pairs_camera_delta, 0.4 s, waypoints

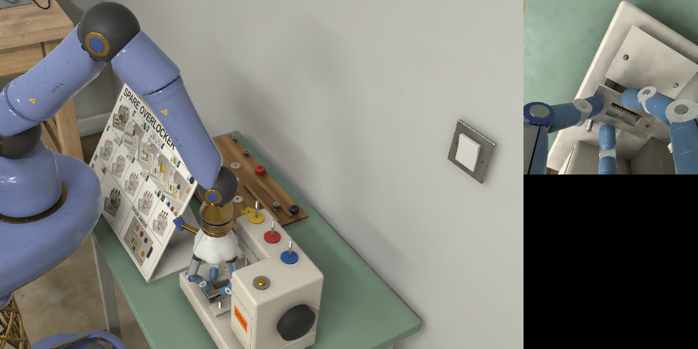R -98 223 1262, -7 81 59, 88 -23 42, 28, tips 0 -17 143, 23 8 146, -24 9 146. Base. Camera 1037, 4 -79 -61

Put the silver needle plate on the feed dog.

position x=+1 y=+2 z=+5 rotation rx=+1.0 ry=+1.6 rz=-1.2 grip=-15 thumb thumb_x=+0 thumb_y=+0 thumb_z=+1 index index_x=-12 index_y=-2 index_z=-3 middle middle_x=+12 middle_y=-2 middle_z=-4
